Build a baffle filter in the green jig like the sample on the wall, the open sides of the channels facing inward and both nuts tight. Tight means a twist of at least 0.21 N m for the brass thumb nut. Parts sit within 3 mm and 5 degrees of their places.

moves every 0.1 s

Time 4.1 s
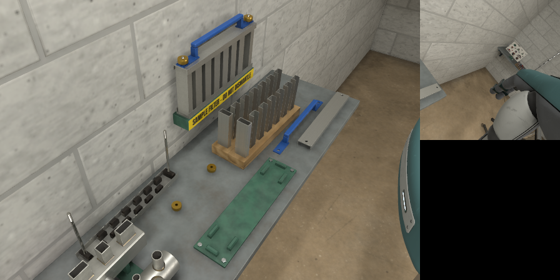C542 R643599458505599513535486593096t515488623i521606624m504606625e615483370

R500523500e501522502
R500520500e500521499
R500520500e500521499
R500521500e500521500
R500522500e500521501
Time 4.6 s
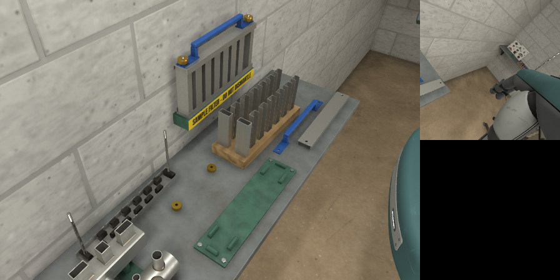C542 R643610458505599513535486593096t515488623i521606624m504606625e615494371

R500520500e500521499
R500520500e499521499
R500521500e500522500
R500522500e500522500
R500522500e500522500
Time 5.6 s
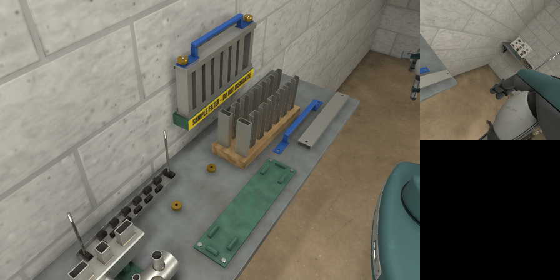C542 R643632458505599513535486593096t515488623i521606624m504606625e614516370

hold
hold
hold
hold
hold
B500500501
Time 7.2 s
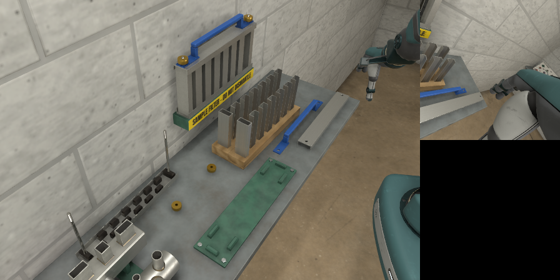C542 R608633460501599514506486599096t515488623i521606624m504606625e606518367

R500500500 B500500581
R500500500500500500500 B500500583
B500500584
B500500584
B500500582
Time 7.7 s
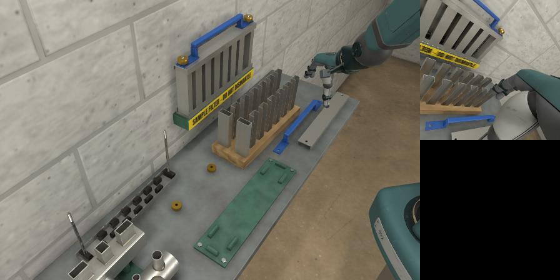C542 R576633452497599513479486597096t515488623i521606624m504606625e599518361

B500500578
B500500573
B500500568
R500500500 B500500562
B500500554
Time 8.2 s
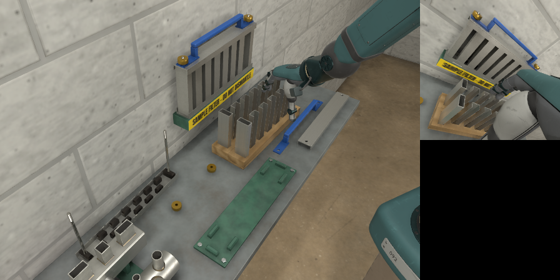C542 R546633435493599512452486587096t515488623i521606624m504606625e595518355

B500500545
R500500500 B500500535
B500500525
R501500500 B500500515
R501500501 B501500508
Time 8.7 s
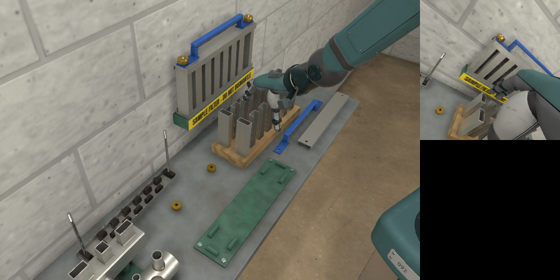C542 R536633426492599511442486580096t515488623i521606624m504606625e593518352

B505500513
B513500527
R498500498 B520501545
B526501559
B530502567
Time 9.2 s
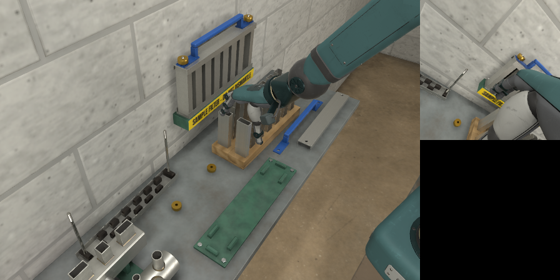C542 R520633411491599510433486573096t515488623i521606624m504606625e586518345

B531502569
B530502567
B526501557
B520501544
B512501528
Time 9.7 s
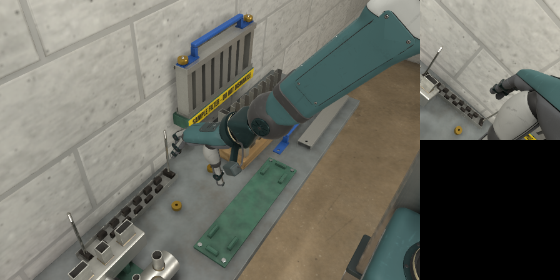C542 R498633380489599508419486558096t515488623i521606624m504606625e575518328

hold
R501500502
hold
hold
hold
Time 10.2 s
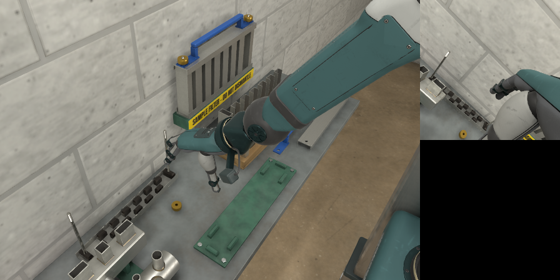C542 R495633376489599508418486555096t515488623i521606624m504606625e575518327

R495507503500500500500
R489516508
R481525512
R476531515
R474535517
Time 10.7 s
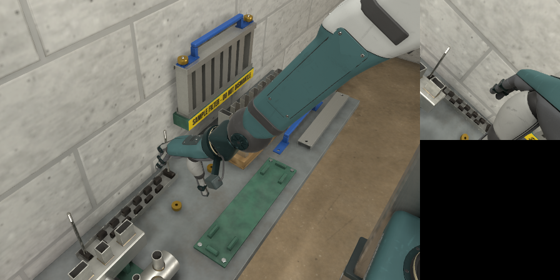C542 R488642380489599508418487555096t515488623i521606624m504606625e563523334

R472537518
R471539518
R471539518
R472539518
R472538519
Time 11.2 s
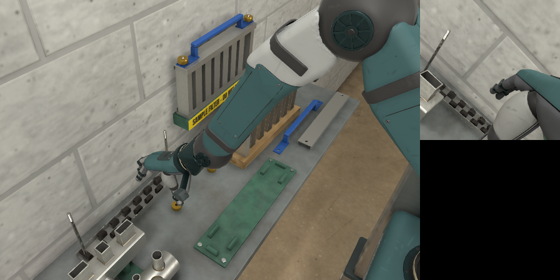C542 R473662389489599507417487555096t515488623i521606624m504606625e544539347

R472538519
R471538519
R472538518
R474536517
R480531513
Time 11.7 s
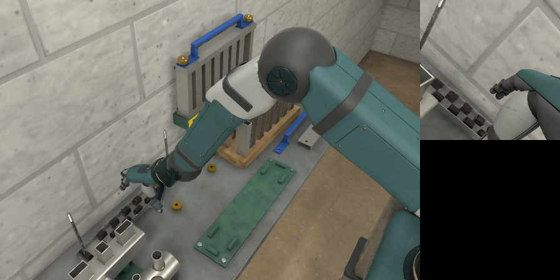C542 R459682399489599507417487555096t515488623i521606624m504606625e531561355

R486526509
R493523505
R497520502
R500512501
hold
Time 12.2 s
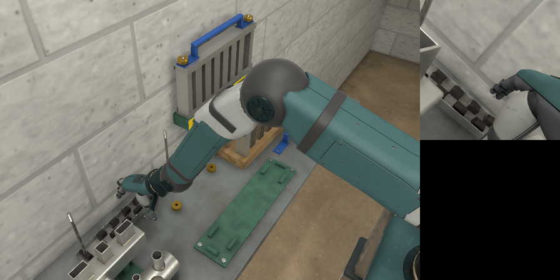C542 R455694401489599507417487555096t515488623i521606624m504606625e527572358

R500500500
hold
hold
hold
R499505501500500500500
R497512502
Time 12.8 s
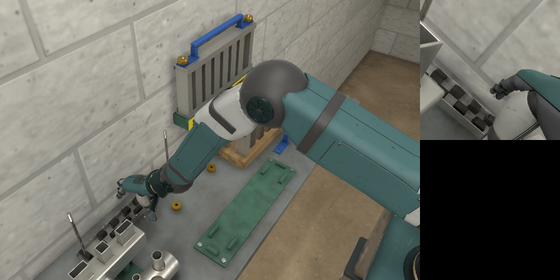C542 R455694401488599508418486555096t515488623i521606624m504606625e527573358

R497517502
R498518501
R499517500
R500515500
R501510500
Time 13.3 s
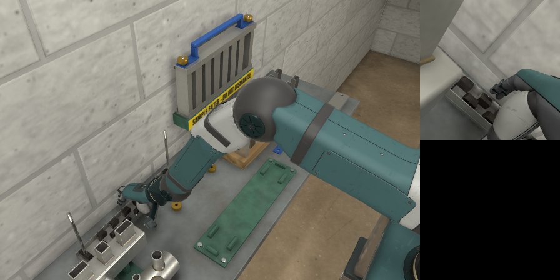C542 R454703402489599507417486555096t515488623i521606624m504606625e525581359

hold
hold
R505501496
R510501492
R512501490
